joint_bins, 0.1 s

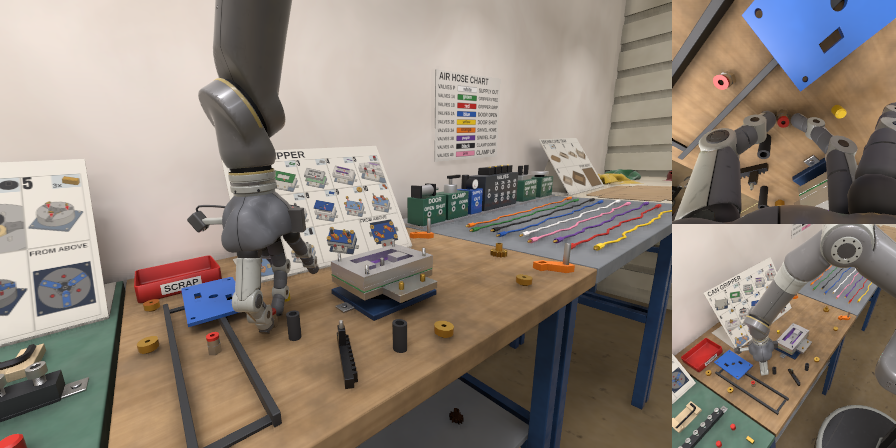R joints -36 50 -13 101 7 33 48, 564 226 27, 4 -3 -100, 73 -68 5, 20, tips 0 -23 176, 30 125 157, 0 20 178, -30 124 157. Torso joints 880. Base. Camera 153 340 241, 85 -48 -22, -50 -86 -6

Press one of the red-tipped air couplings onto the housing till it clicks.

128 128 128 128 128 128 128 17 128 129 128 128 128 128 128 127 128 128 128 128 128 128 128 128
